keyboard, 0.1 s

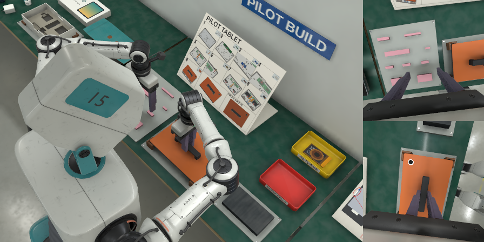R 57 1255 823, 0 100 0, -73 0 -68, 21. L -112 1220 1001, 0 100 0, 69 0 -73, 90. Base. Camera 1313, 2 80 60, 100 -3 0

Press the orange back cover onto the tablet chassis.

R> f3 x12
